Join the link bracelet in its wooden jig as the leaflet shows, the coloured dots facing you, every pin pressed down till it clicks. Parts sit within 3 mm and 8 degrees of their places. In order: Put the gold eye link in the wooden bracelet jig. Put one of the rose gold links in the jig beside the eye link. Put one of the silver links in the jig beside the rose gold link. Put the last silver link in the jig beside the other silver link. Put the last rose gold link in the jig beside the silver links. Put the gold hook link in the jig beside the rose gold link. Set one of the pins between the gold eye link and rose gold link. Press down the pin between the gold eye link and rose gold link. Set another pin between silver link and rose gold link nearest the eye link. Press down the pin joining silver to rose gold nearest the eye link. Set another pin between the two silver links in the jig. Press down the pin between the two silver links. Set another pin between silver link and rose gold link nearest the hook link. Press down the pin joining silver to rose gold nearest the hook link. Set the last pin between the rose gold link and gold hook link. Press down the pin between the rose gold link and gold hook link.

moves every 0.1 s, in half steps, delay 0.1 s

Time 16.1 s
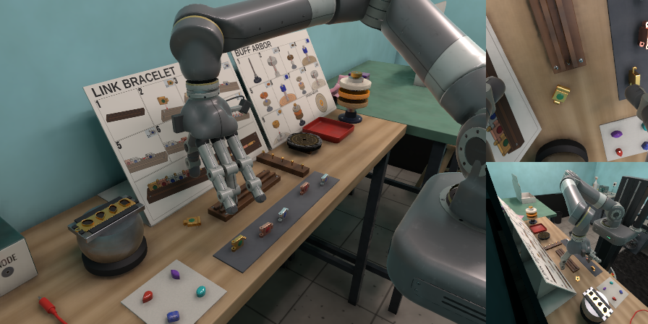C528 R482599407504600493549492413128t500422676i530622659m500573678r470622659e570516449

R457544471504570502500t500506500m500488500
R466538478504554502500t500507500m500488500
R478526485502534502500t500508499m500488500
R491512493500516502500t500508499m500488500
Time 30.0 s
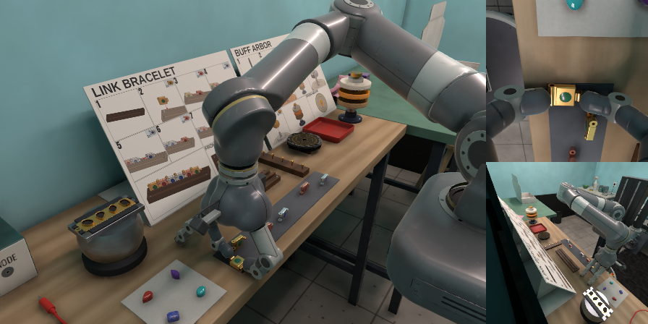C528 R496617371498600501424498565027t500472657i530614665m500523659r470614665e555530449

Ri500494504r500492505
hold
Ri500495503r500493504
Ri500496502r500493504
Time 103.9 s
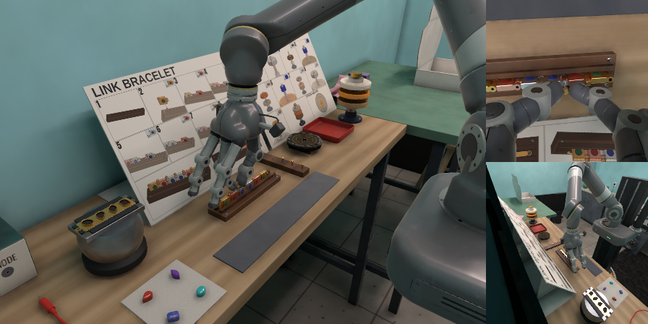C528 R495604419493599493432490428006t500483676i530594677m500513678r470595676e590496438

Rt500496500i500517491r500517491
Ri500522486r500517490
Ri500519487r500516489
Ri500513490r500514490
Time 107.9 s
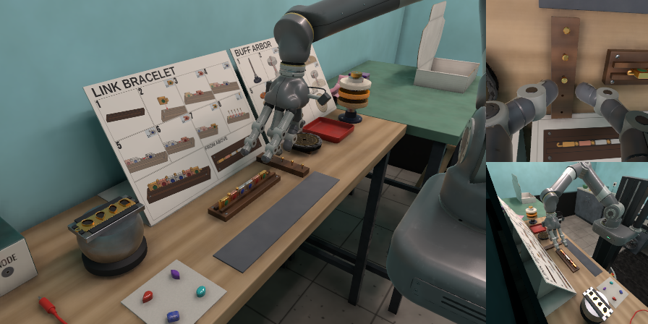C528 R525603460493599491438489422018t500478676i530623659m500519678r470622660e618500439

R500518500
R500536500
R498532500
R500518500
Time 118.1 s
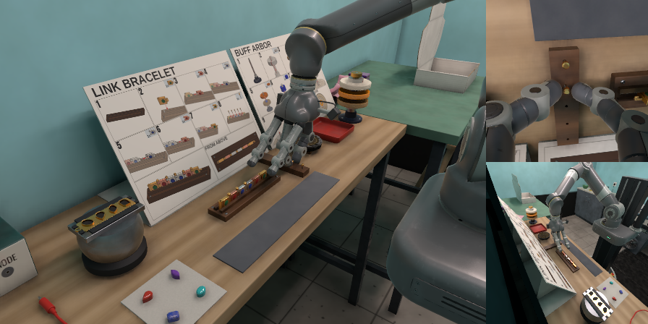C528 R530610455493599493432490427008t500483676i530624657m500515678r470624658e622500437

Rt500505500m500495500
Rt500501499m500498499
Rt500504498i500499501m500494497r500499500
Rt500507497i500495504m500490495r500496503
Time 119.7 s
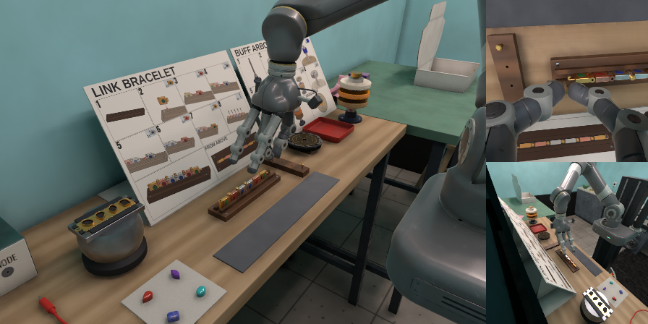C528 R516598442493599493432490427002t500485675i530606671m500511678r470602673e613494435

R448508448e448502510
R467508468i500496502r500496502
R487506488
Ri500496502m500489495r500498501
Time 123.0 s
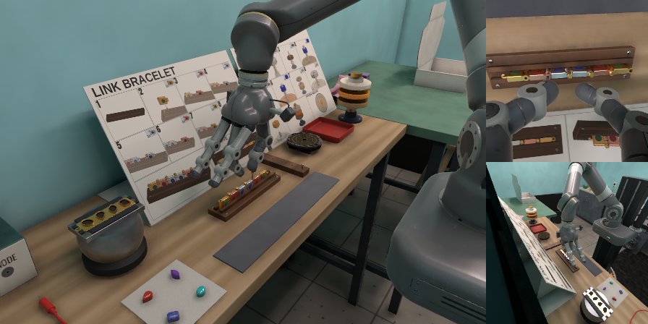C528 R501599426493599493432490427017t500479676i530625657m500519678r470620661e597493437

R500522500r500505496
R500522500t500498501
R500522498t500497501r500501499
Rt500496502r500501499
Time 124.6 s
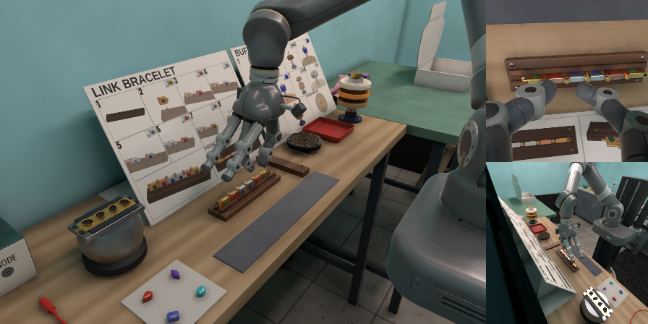C528 R506598430493599492433489427019t500477677i530625657m500519678r470623658e603493436

R580512554t500501499
R580510554500496498500
R580506556500494498500
R571508548500494498500e554510486
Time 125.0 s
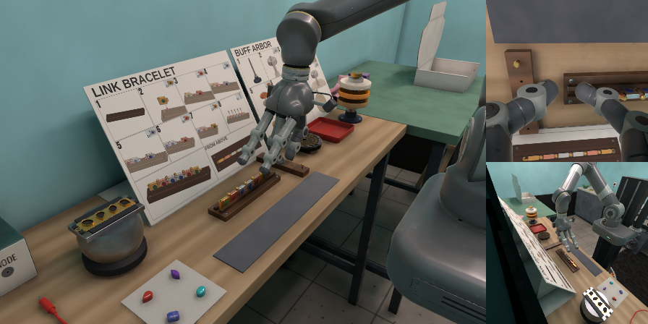C528 R526600444493599492436489424017t500479676i530625657m500519678r470623658e619494433

R554514536
R531514524500498498500
R513508510
hold
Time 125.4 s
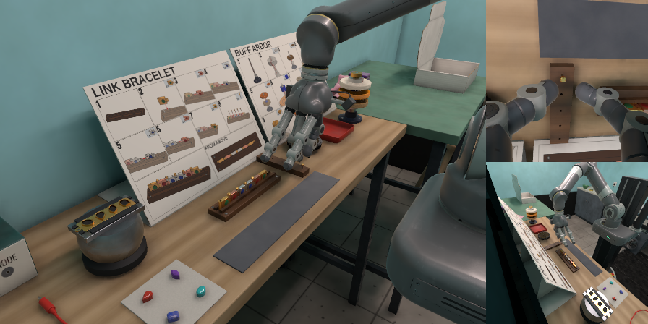C528 R536603451493599491438489422017t500479676i530625657m500519678r470623658e629497431

hold
hold
R498520498
R498536498
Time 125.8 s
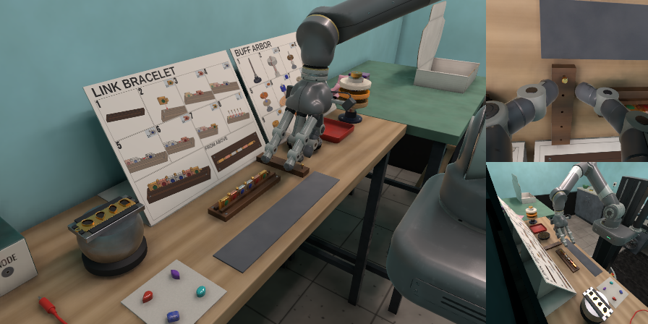C528 R536604451494599492438489422017t500479676i530625657m500519678r470623658e629497431

R500532500
R500518500
hold
R500502500
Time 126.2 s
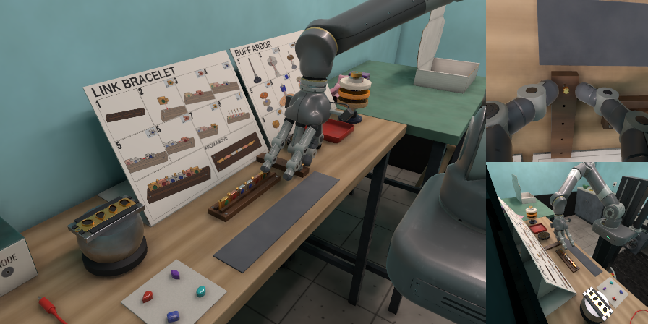C528 R536609450494599491438489422017t500479676i530625657m500519678r470623658e627499434

hold
hold
Rt500504500m500496500
Rm500495500
Rt500504500m500495500
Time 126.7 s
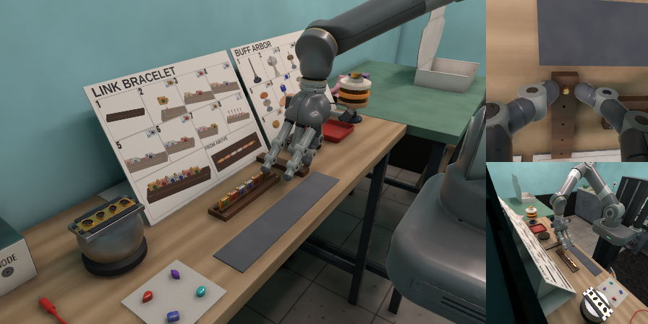C528 R536610450494599491438489422016t500479676i530625657m500519678r470623658e627499434

Rt500504500m500495500
Rt500504500m500495500
Rt500504500m500495500
Rt500501500m500499500
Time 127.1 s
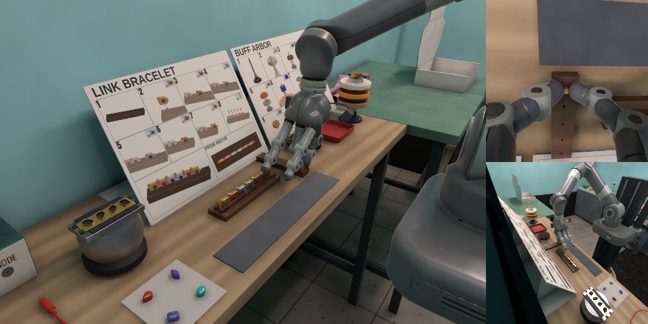C528 R536610451494599492438489422005t500484676i530625657m500512678r470623658e627499434

Rt500503498i500498502m500495497r500500499
Rt500506497i500494505m500490495r500497503
Rt500508496i500493506m500488494r500493506
R500498500t500508497i500493506m500490496r500492506
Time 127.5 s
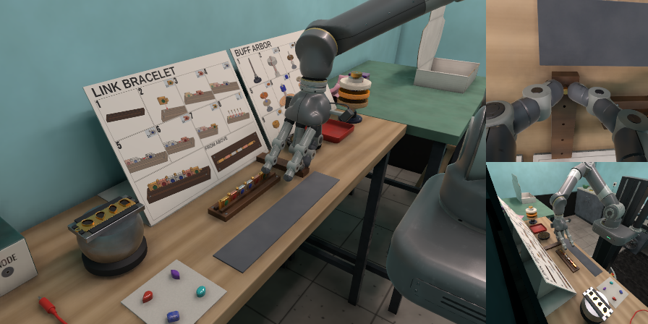C528 R536610451494599492438489422003t500484676i530623659m500511677r470620661e627499434

R500492500i500492506m500490496r500492506
R500482498i500492506r500493505
R500472498i500492506r500493505
R496466498i500492505r500494504e507490489
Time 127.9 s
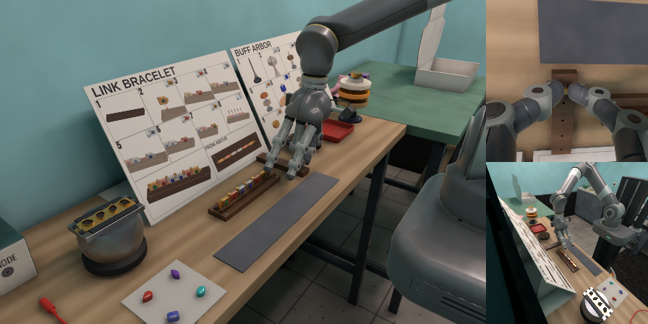C528 R536607450494599492438489422002t500485675i530612667m500510677r470611668e627498433

R481460492e497490494
R464460482500500500500i500497502r500499500
R441474469i500496502r500499500
R422490459r500498501
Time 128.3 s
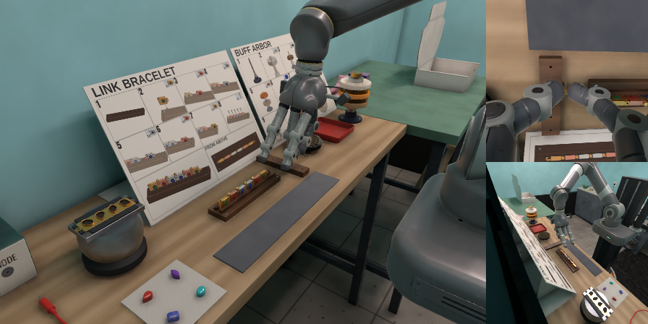C528 R532599448493599492438489422002t500485675i530606671m500510677r470605672e626495431

R416500456i500498501r500495503
R418500456i500497501r500495503e431504524
R436504464e445508522
R455510475i500496502e460508516
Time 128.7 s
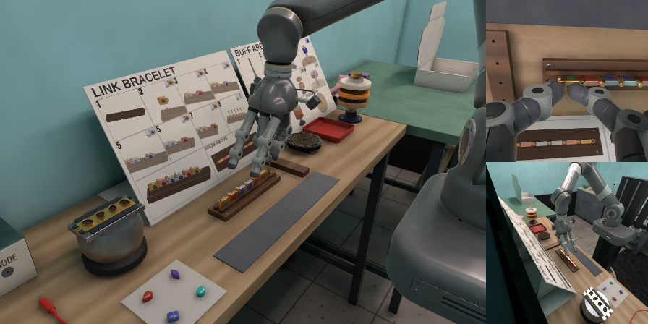C528 R513598438494599492438490422002t500485675i530601674m500510677r470601674e611494435

R475508487i500496502r500499500
hold
hold
R502500500i500498501r500497501
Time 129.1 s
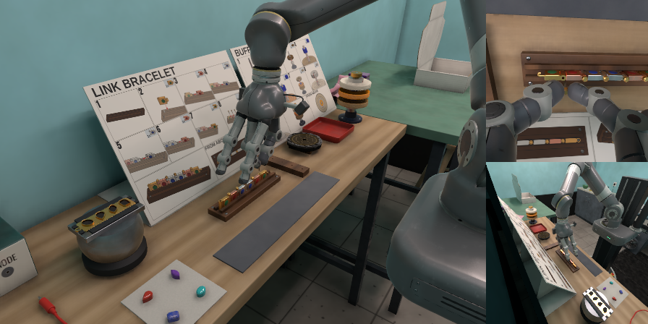C528 R508600436494599492438490422002t500485675i530597676m500510677r470599675e605495438

hold
R500506500
R502512500i500499500r500497501
R502512500
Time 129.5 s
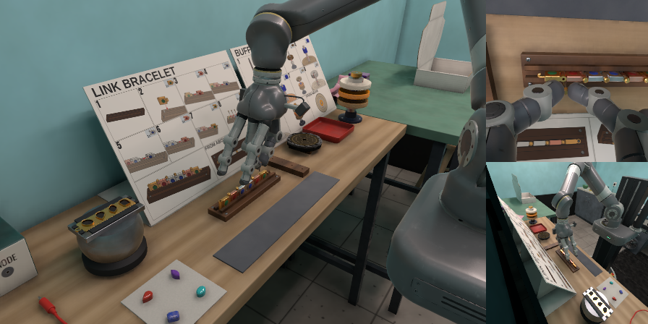C528 R509601436494599492438490422002t500485675i530595676m500510677r470596676e605495438

R500510500
R500510500
R500510500
hold
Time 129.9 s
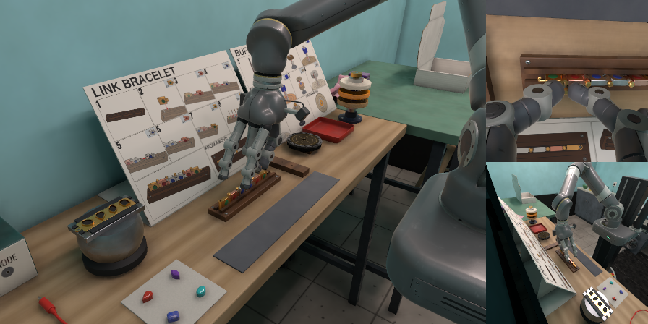C528 R509603436494599492438490422002t500485675i530594676m500510677r470594676e604496439

hold
hold
Rt500504498m500495498
Rt500499500m500499500
Rt500498500m500501500
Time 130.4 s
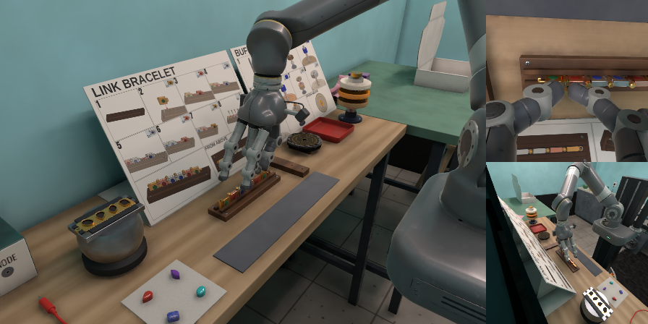C528 R509603436494599492438490422002t500485675i530594676m500511677r470594676e604497439

Rt500497500m500503500
Rt500496500m500504500
Rt500495500i500509496m500506500r500509496
Rt500497500i500519490m500505500r500519489
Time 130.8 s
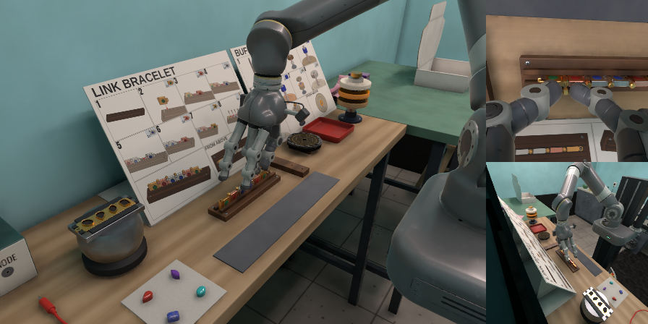C528 R509603436494599492438490422008t500482675i530594676m500514678r470594676e604497439

Ri500519489m500504500r500520488
Ri500515490r500518488
Ri500511491r500513491
R500490500i500509492r500508493
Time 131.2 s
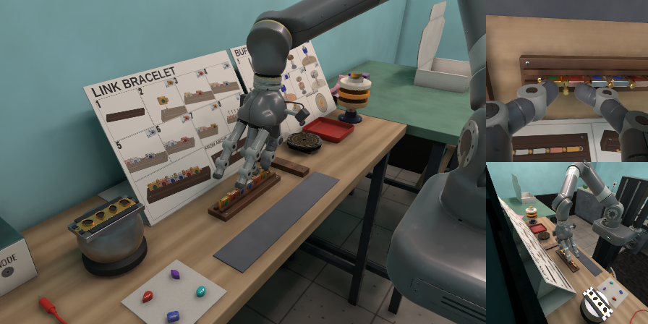C528 R509603436494599492438490422016t500479675i530615665m500519678r470615664e604497439

R500472500i500506494r500504496
R493468491i500504496
R482480478r500505496
R481498476r500505496
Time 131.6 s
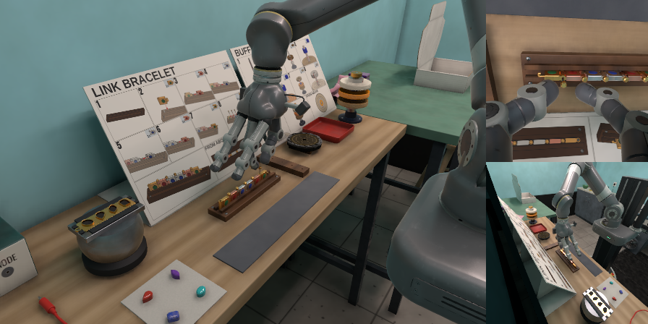C528 R508599435493599492438489422017t500479675i530623658m500519678r470619662e605494437

R489512487i500501500
R498518498r500503497
R500520500e499514512
R500522500t500498501
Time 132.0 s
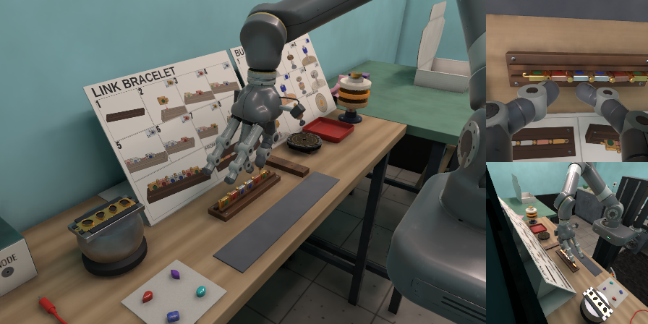C528 R506600432494599492438490422016t500480675i530626656m500519678r470624658e602494437

R500522500
R500522500
Rt500496502
Rt500494503
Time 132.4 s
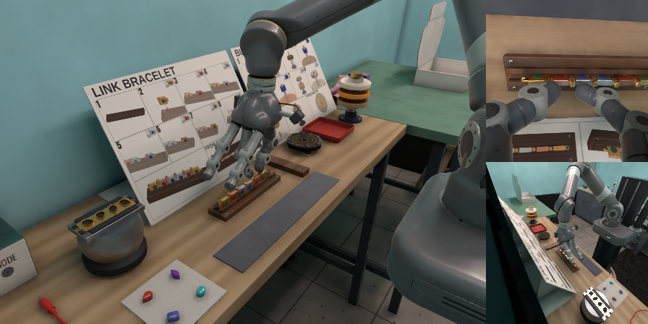C528 R505603432494600492438490422014t500482674i530625657m500519678r470625657e601496439

hold
Rt500493504
R500508498t500492504
R500498498t500491504
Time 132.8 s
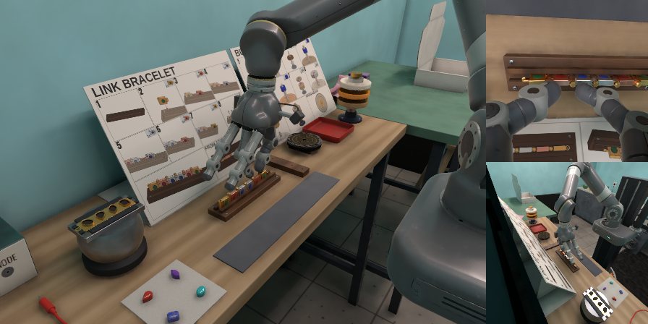C528 R506603432494600493438491422015t500481674i530625657m500519678r470625657e601496439

R500486500
R500470500t500493503
R500450500t500501500
R500434500t500504498
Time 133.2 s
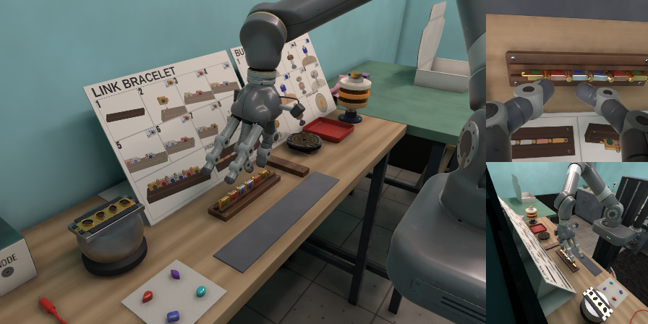C528 R505598431494599492438490422022t500473678i530625657m500519678r470625657e602494437

R500442500e514484483
R500474498
R500496502
hold
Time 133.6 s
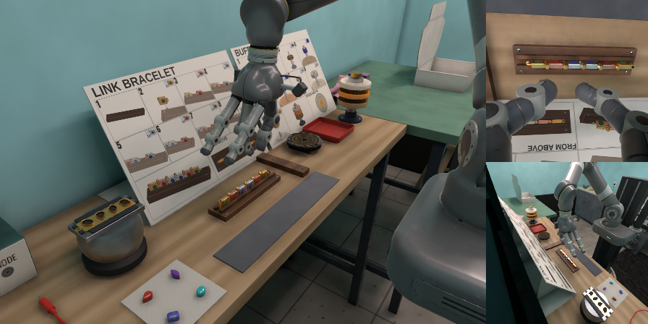C528 R505589431493599492438489422018t500477676i530625657m500519678r470625657e605491434

Rt500501500
R507490495t500492500m500509500
R518474486t500483500m500517500
R531452475t500476500m500524500
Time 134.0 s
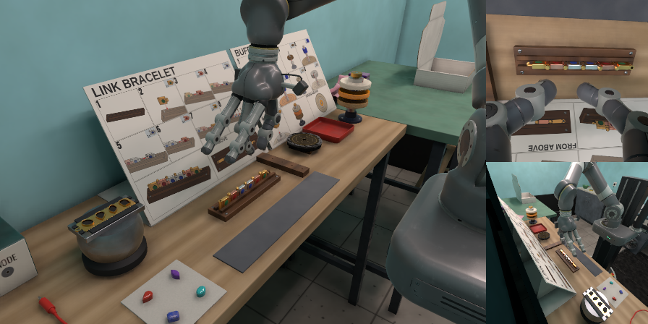C528 R506587431494599492438489422026t500474676i530625657m500524678r470625657e605491433

R540436468m500519500
R542434467
R538442470
R527460479
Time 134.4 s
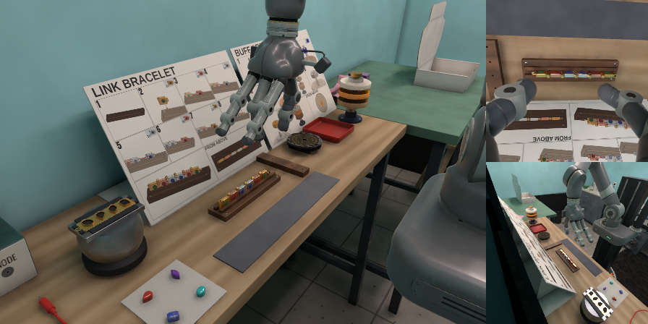C528 R515574424493599492438490422067t500454676i530625657m500545678r470625657e615485425

R511482491
Rt500499500
hold
hold
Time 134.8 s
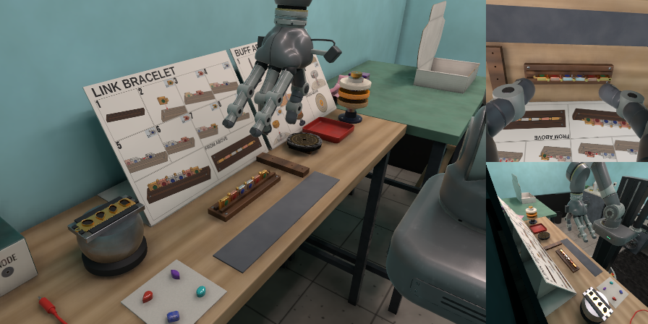C528 R517570422493599492438490422069t500453676i530625657m500545678r470625657e619484421

hold
hold
hold
hold
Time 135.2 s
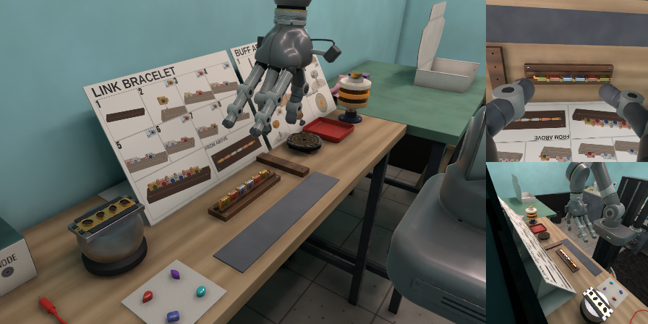C528 R517570422494599492438490422069t500453676i530625657m500545678r470625657e619484421

hold
hold
hold
hold
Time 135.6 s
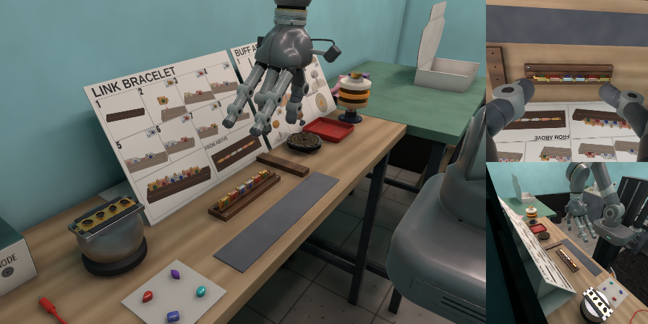C528 R517570422494599492438490422069t500453676i530625657m500545678r470625657e619484421

done
